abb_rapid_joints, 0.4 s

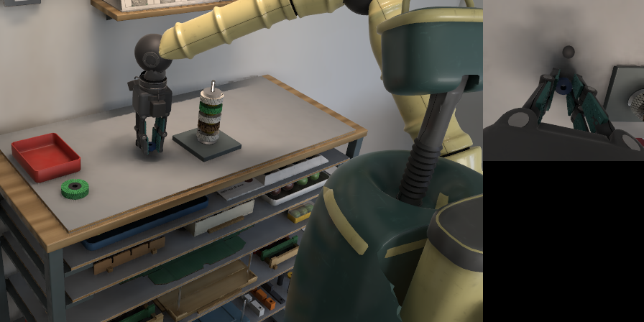R joints 138 -6 49 90 -31 -60 60, 661 224 45, 0 0 -100, 0 -100 0, 24. Torso joints 455. Camera -475 658 756, 73 -45 -52, -46 -88 12
MoveAbsJ [138.3,-6.1,49.0,90.5,-31.3,-59.9,60.0], vmax, fine, tool0;
g_MoveTo 24.4;
Set_torso [455.2];

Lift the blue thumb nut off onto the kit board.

MoveAbsJ [137.7,-6.4,48.6,91.0,-31.8,-58.9,60.5], vmax, fine, tool0;
g_MoveTo 0.1;
